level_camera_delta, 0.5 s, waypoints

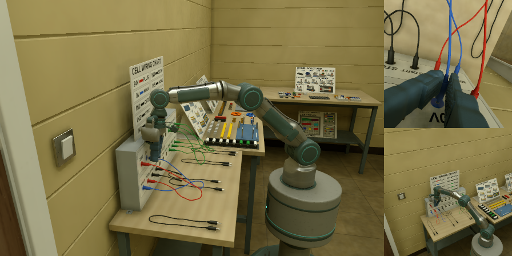R -156 517 1071, -10 98 -16, -19 -17 -97, 9. Base. Camera 716, 0 34 94, 100 0 0

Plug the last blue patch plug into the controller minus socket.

R484500505500500500496 B500500500
